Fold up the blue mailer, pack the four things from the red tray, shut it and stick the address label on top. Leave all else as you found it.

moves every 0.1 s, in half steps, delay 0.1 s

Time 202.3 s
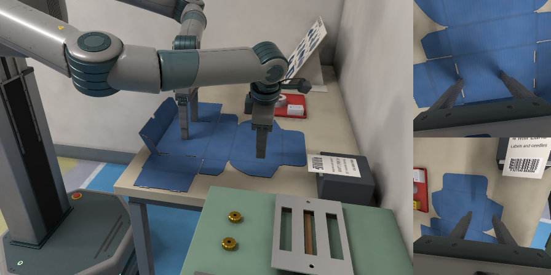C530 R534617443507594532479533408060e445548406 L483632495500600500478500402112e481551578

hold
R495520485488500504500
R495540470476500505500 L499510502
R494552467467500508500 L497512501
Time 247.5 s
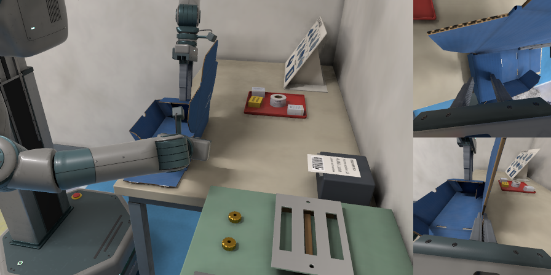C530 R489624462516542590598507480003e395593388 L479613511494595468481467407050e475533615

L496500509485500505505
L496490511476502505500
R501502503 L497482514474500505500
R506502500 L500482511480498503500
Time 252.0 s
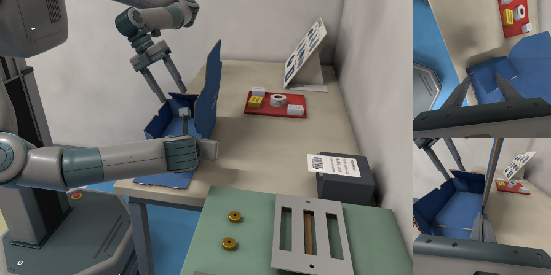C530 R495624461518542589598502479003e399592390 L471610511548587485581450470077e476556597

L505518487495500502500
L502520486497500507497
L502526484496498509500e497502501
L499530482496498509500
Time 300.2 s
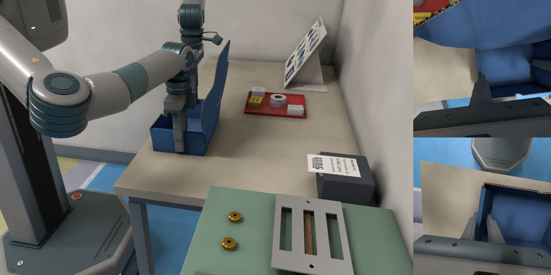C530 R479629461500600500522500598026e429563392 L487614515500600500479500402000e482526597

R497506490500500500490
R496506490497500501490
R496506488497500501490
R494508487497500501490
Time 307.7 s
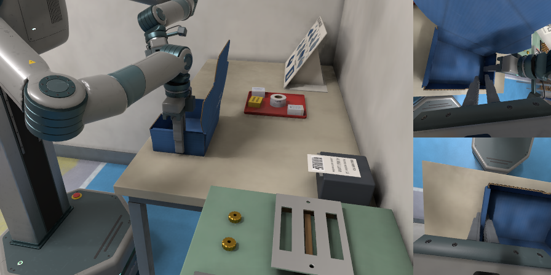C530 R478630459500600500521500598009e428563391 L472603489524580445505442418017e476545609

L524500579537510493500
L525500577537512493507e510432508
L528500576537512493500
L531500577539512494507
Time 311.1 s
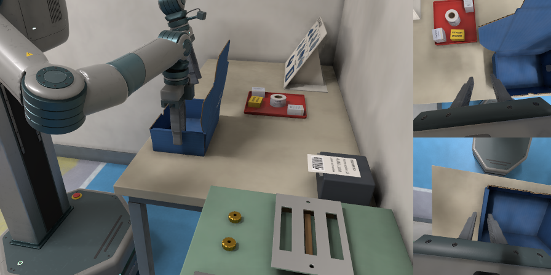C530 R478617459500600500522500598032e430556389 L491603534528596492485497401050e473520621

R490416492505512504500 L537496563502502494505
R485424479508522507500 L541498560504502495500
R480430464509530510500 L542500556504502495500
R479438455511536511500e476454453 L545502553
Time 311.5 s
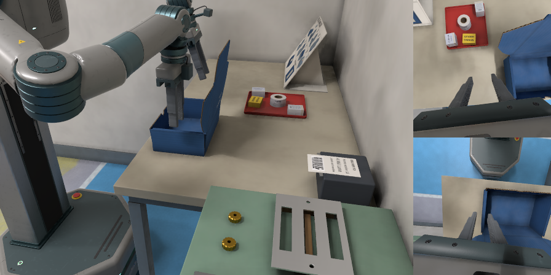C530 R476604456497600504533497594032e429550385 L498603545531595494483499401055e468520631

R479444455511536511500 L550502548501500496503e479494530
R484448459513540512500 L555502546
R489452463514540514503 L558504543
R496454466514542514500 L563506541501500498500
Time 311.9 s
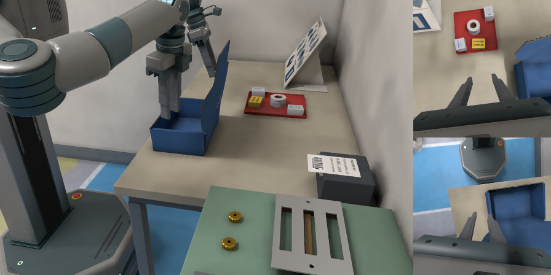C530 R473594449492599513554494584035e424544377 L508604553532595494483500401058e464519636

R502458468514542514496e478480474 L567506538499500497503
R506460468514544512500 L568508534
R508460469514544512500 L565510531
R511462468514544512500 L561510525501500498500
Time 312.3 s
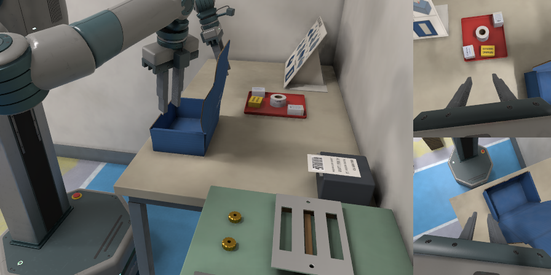C530 R474587443489597524575493566031e420540372 L520606559533594494483499401061e462520638

R512464470514542514500 L558510521
R514470476512542513500 L555510518
R516474481513542512500 L552512517501500498504
R520480487513544512500 L549512513e514502482
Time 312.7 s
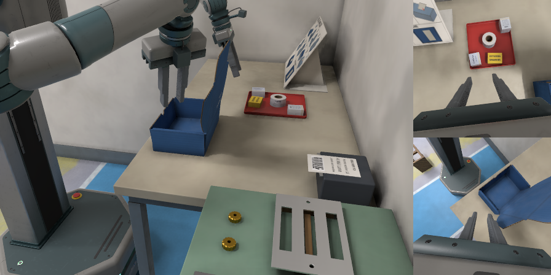C530 R477582438489593534590495543031e416539369 L530608563533594494483500401065e464521636

R522484489514544512500 L547512511499500497497
R526488493514544512500 L545512507
R529492497514542512500 L543514506
R536492502513542512500 L542516504
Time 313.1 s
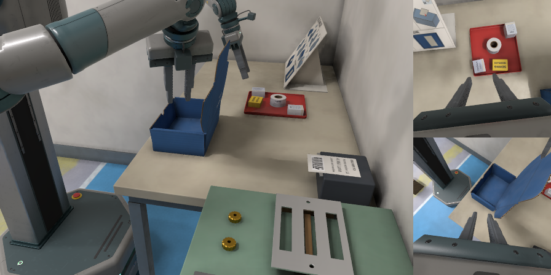C530 R482580437492589545598500518031e414540368 L538611565533594494483499402062e466522633

R540490503513544512500 L539514501
R543490505513544512500 L524510499
R545490505514544512500 L511502500
R548492509514542512500
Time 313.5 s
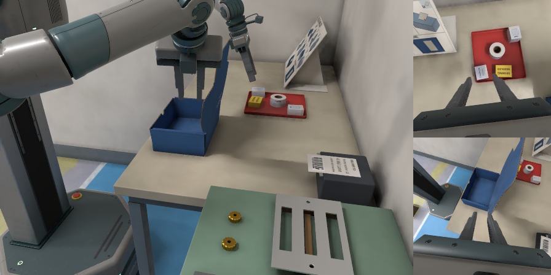C530 R490578438498585553599507491031e415541368 L544614565533594494483499401062e468523630

R547494512513540512500
R535498510508528507500 L497498501
hold
hold
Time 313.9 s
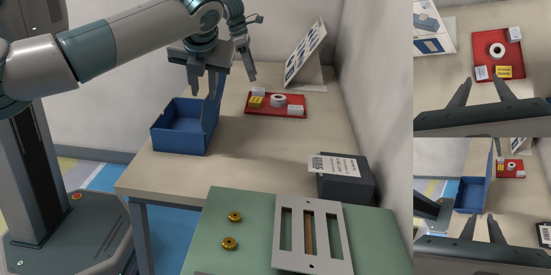C530 R497578439503582557596514474031e417542370 L544613565534594494483499401062e468523630

R497498501501502498500
hold
hold
hold
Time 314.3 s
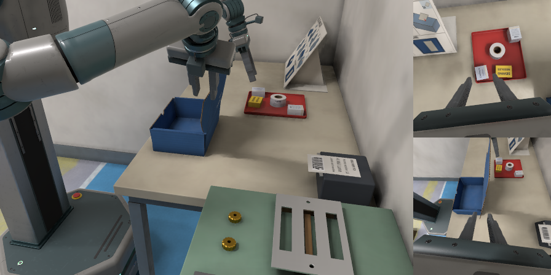C530 R497578439505582558595514473031e416542370 L544613565534594494483499401062e468523630

hold
L504512500
L510526497500498500503
L514538497500496500500
L514540497500496500496
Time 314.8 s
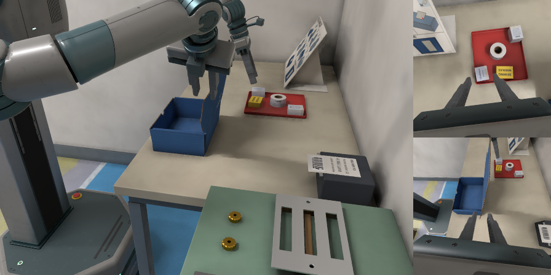C530 R497578439505582558595514473031e416542370 L545617564534594494484499401065e469525629

L514540502500496500500
L513538501501496498496
L511538500
L510536497501496498500
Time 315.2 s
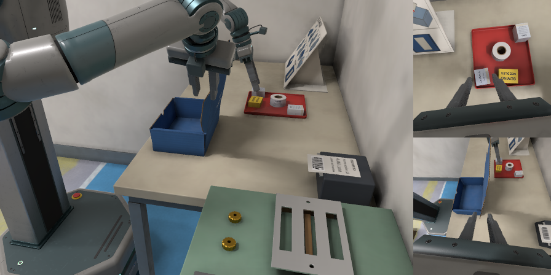C530 R497578439505582558595514473031e416542370 L548625564534594495486500401060e470529625

L508524497
hold
L500500500500500500500
L497496501500500500495
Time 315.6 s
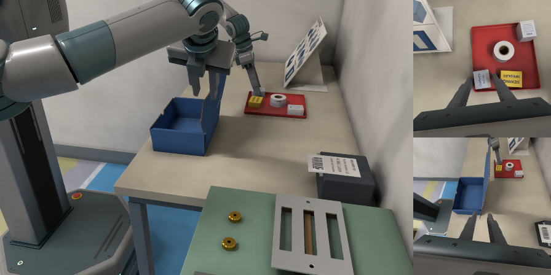C530 R497578439505582558595514473031e416542370 L549628564534594495487500401060e471531624

hold
L497498501500500500495
hold
L498498499500500500495
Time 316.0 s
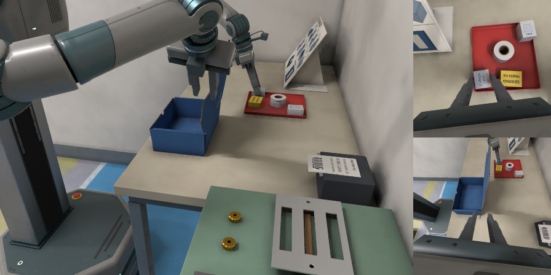C530 R497578439505582558595514473031e416542370 L549628564534594495487500401050e471531624

hold
L498498499500500500495
hold
L497498501500500500495
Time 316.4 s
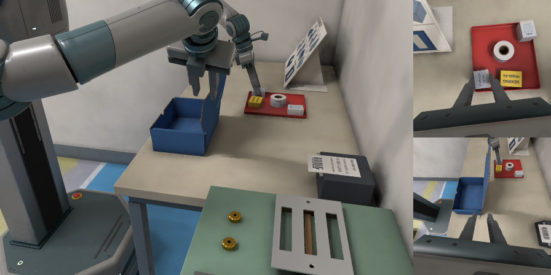C530 R497578439505582558595514473031e416542370 L549628564534594495487500401042e471531624

hold
L497498501500500500495
L497498501500500500504
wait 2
L497484501
L495470502
L490456503
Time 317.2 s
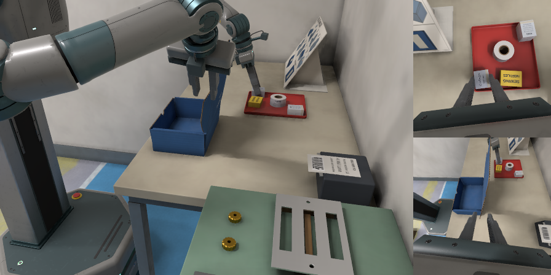C530 R497578439505582558595514473031e416542370 L549626564534594495487500401041e471530624

L480452503500502500500
L455446499e488468525
L426440496500504500500
L400440492500506500500
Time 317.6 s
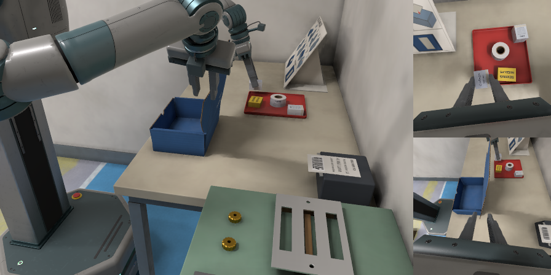C530 R497578439504582558595514473031e416542370 L543617564534594495486500401041e468525630

L386444488500506500500
L385452480499506502500
L390462473499506502500
L391470465
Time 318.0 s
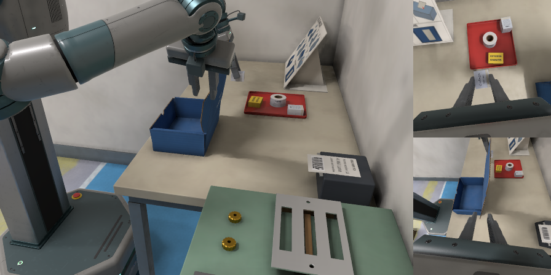C530 R496578439505582558595514473031e416542370 L523609561534594494482500402041e462521638

L389474459501504503500e499488502
L391478449501504503500
L398482442499506502500
L416488430
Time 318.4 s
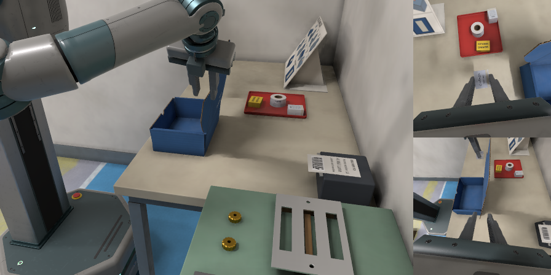C530 R497578439505582558595514473031e416542370 L505605553534594493480500402041e463519638

L435494420500504500500
L451498407e557504417
L460500397
L465498389
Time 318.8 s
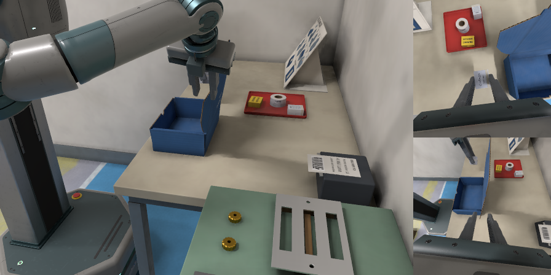C530 R497578439504582558595514473031e416542370 L495604537534594492478500402041e471521625

L465498384
R497496501 L467498383
L469498384
L475500391
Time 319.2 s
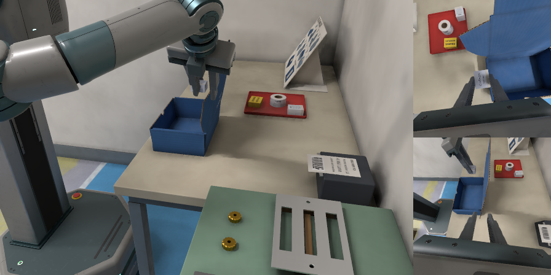C530 R497578439505582558595514473031e416542370 L490604517533594493478500402041e481523603

L484506401e526508392
L504528409
L523552421
L529568445
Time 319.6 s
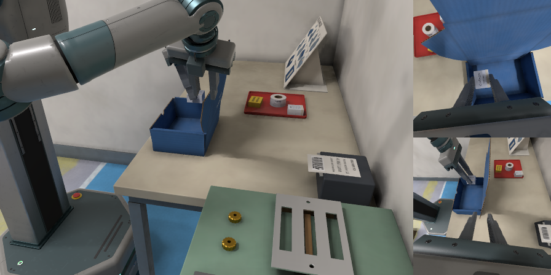C530 R497578439505582558595514473031e416542370 L490609500533594493478500402041e485526585

L523572470
L513568490
L506564500
L504552501
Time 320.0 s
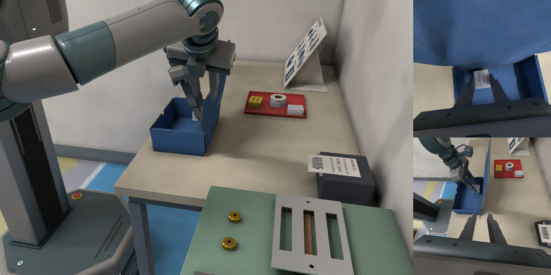C530 R497578439505582558595514473031e416542370 L493621496533594493478500402041e485534581

L502540501
L500526500
L499516502
L499508502
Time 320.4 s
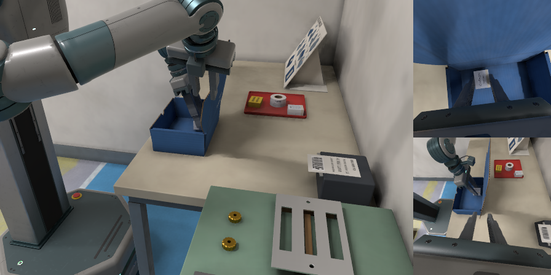C530 R497578439505582558595514473031e416542370 L494627495533594492478500402041e484538581

hold
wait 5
L499496504
hold
hold
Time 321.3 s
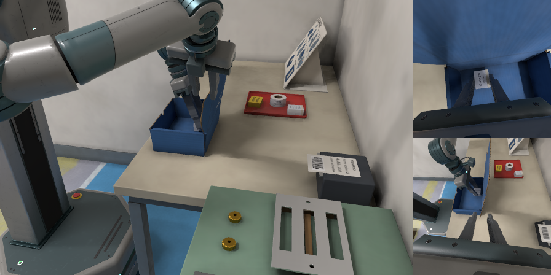C530 R497578439505582558595514473031e416542370 L494628496534594492478500402041e484538581

hold
L499500502
L499502502500500500516
hold
hold
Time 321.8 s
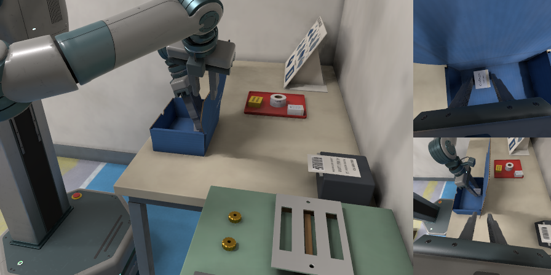C530 R497578439505582558595514473031e416542370 L494628496533594492478500402057e484539581

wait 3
L496480505
L491458505
L484432508
L475416514
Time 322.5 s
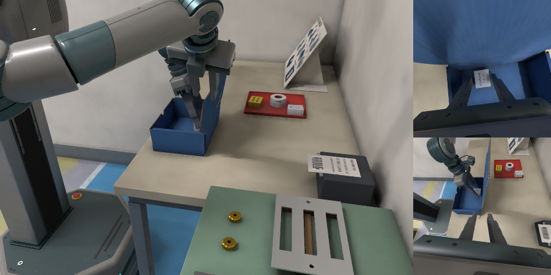C530 R497578439505582558595514473031e416542370 L493624496533594492478500402057e484535582

L464404524
L462402536500500500506
L473428550
L492460563502500501508
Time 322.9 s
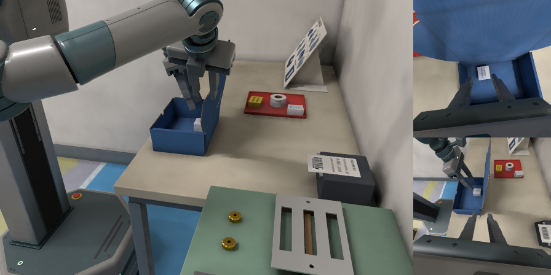C530 R497578439505582558595514473031e416542370 L488608500534594492478500402063e485525587

L510486586
L520496605500500500507
L524496622e462482627
L527494625
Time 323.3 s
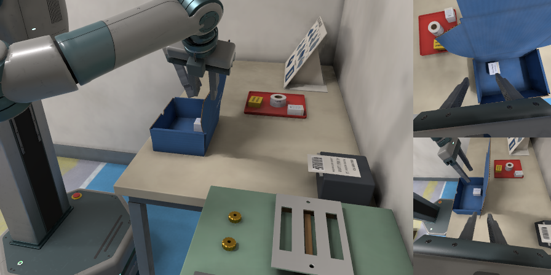C530 R497578439505581558595514473031e416542370 L489605515534594492478500402079e480523605

L530492624
L536494620
L549496619
L561500615502500501504
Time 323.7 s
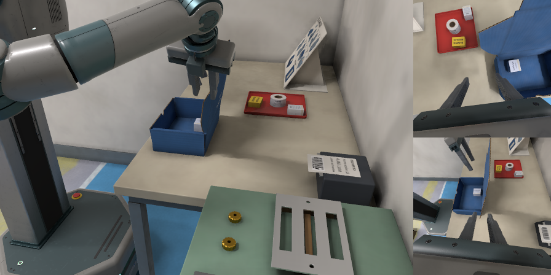C530 R497578439505582558595514473031e416542370 L495604537534594492478499403079e470520628

L566500602
L568498582500500500497
L570498550e485490520
L573500521
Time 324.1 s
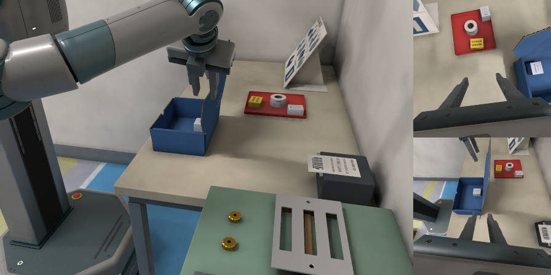C530 R497578439505582558595514473031e416542370 L507604554533594492477499403080e461519639

L588502495
L602506483
L613510477
L616514474
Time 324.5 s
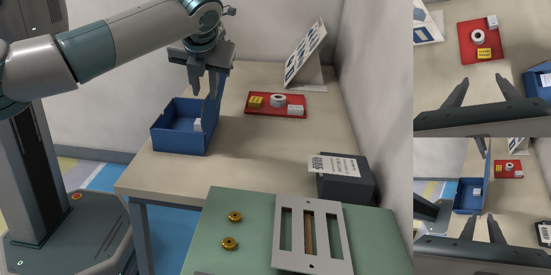C530 R497578439505582558595514473031e416542370 L523605554533594492477499403080e467519632

L610516473
L602518472
L595520474e539516425
L591522472
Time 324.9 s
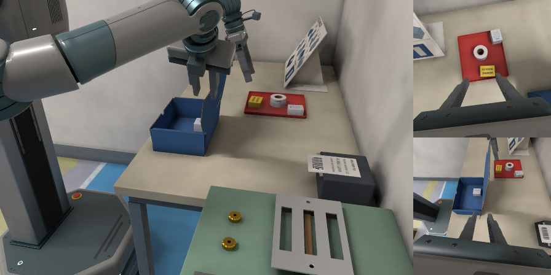C530 R497578439505582558595514473031e416542370 L543609550532594492478499403080e474522620

L587526472
L578532473
L552522482
L525510491
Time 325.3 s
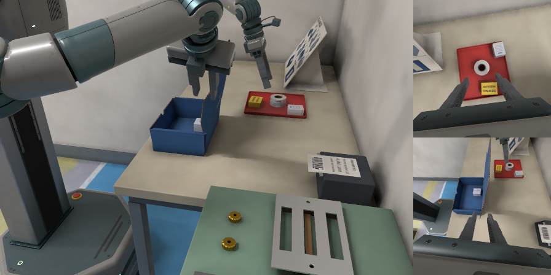C530 R497578439505582558595514473031e416541370 L558614545532594492478499403080e479526608

hold
hold
hold
hold
